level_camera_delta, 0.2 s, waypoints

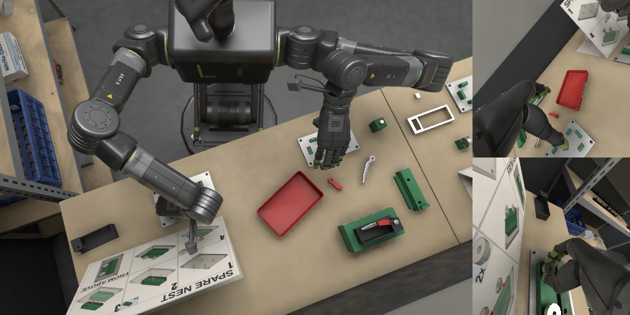R -179 959 65, 0 100 0, -99 0 14, 20, tips 15 30 124, 25 64 125, 6 65 125, -10 41 58, -21 40 53. L 213 806 230, 0 100 0, -1 0 100, 96, tips 15 12 123, 21 -106 124, 4 -106 125, -13 -107 122, -28 -104 102. Base. Camera 1009, 0 97 23, 100 0 0

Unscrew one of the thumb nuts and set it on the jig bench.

R500500500500494500485t504537482i496479492m499480491r500501499l500500499 L500500500 B500500500
